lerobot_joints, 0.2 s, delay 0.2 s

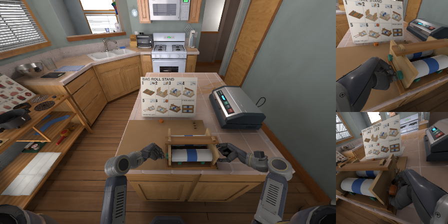R joints 89 11 -49 99 69 -93 -8, 406 -251 976, 0 80 -61, 100 0 0, 20, tips 6 28 122, 14 81 124, 6 44 64, -10 43 57, -22 42 52. L joints 58 -15 -57 120 24 -75 8, 398 31 976, -2 -64 -77, -100 3 0, 0, tips 15 -60 112, 23 -42 120, 4 -46 123, -12 -51 122, -28 -53 109. Torso joints 664. Base. Head 0 41. Camera 116 -1 1533, 75 0 -66, 0 -100 0
{"right_j1.pos": 88.5, "right_j2.pos": 10.9, "right_j3.pos": -49.1, "right_j4.pos": 99.3, "right_j5.pos": 69.3, "right_j6.pos": -92.9, "right_j7.pos": -7.6, "right_grip.pos": 21, "right_thumb_x.pos": 6.3, "right_thumb_y.pos": 27.6, "right_thumb_z.pos": 121.5, "right_index_x.pos": 13.9, "right_index_y.pos": 80.5, "right_index_z.pos": 124.3, "right_middle_x.pos": 6.5, "right_middle_y.pos": 44.2, "right_middle_z.pos": 64.5, "right_ring_x.pos": -10.2, "right_ring_y.pos": 42.8, "right_ring_z.pos": 57.5, "right_little_x.pos": -22.2, "right_little_y.pos": 42.0, "right_little_z.pos": 51.6, "left_j1.pos": 57.6, "left_j2.pos": -15.2, "left_j3.pos": -57.2, "left_j4.pos": 120.4, "left_j5.pos": 24.4, "left_j6.pos": -75.0, "left_j7.pos": 8.0, "left_grip.pos": 0, "left_thumb_x.pos": 14.5, "left_thumb_y.pos": -60.2, "left_thumb_z.pos": 112.4, "left_index_x.pos": 22.8, "left_index_y.pos": -42.1, "left_index_z.pos": 119.9, "left_middle_x.pos": 3.6, "left_middle_y.pos": -46.4, "left_middle_z.pos": 123.0, "left_ring_x.pos": -12.0, "left_ring_y.pos": -50.6, "left_ring_z.pos": 121.9, "left_little_x.pos": -27.6, "left_little_y.pos": -52.9, "left_little_z.pos": 109.2, "t1.pos": 663.9, "forward.pos": 0.0, "left.pos": 0.0, "turn_left.pos": 0.0, "pan.pos": 0.1, "tilt.pos": 41.3}

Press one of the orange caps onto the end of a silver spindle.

{"right_j1.pos": 88.2, "right_j2.pos": 11.4, "right_j3.pos": -49.0, "right_j4.pos": 98.5, "right_j5.pos": 70.0, "right_j6.pos": -92.6, "right_j7.pos": -7.5, "right_grip.pos": 37, "right_thumb_x.pos": 14.3, "right_thumb_y.pos": 11.6, "right_thumb_z.pos": 124.5, "right_index_x.pos": 14.4, "right_index_y.pos": 81.4, "right_index_z.pos": 124.7, "right_middle_x.pos": 6.5, "right_middle_y.pos": 43.6, "right_middle_z.pos": 73.1, "right_ring_x.pos": -10.2, "right_ring_y.pos": 40.8, "right_ring_z.pos": 63.5, "right_little_x.pos": -21.2, "right_little_y.pos": 39.9, "right_little_z.pos": 57.6, "left_j1.pos": 57.6, "left_j2.pos": -15.1, "left_j3.pos": -57.2, "left_j4.pos": 120.4, "left_j5.pos": 24.3, "left_j6.pos": -75.0, "left_j7.pos": 8.1, "left_grip.pos": 0, "left_thumb_x.pos": 10.5, "left_thumb_y.pos": -37.2, "left_thumb_z.pos": 123.4, "left_index_x.pos": 24.8, "left_index_y.pos": -54.2, "left_index_z.pos": 124.9, "left_middle_x.pos": 3.6, "left_middle_y.pos": -50.4, "left_middle_z.pos": 125.0, "left_ring_x.pos": -12.0, "left_ring_y.pos": -50.5, "left_ring_z.pos": 122.0, "left_little_x.pos": -27.5, "left_little_y.pos": -53.7, "left_little_z.pos": 109.2, "t1.pos": 663.9, "forward.pos": 0.0, "left.pos": 0.0, "turn_left.pos": 0.0, "pan.pos": 0.0, "tilt.pos": 41.3}
